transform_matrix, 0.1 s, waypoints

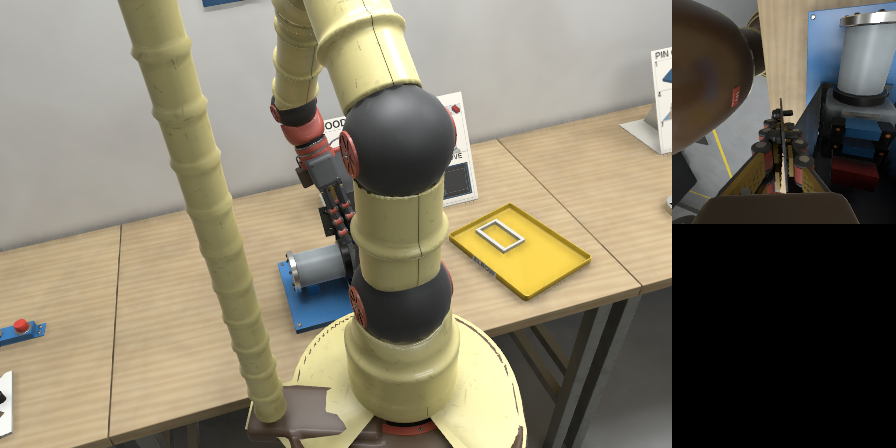R 375 107 252, -21 -32 -92, 89 32 -31, 3. Base. Camera -447 -5 969, 76 13 -64, 9 -99 -9
matrix: -0.393 0.895 -0.213 0.375 0.894 0.317 -0.317 0.107 -0.216 -0.315 -0.924 0.252; gripper: 0.003
base: 0.000 0.000 0.000

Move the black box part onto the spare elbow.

matrix: -0.384 0.906 -0.179 0.375 0.888 0.310 -0.339 0.105 -0.252 -0.289 -0.924 0.237; gripper: 0.000
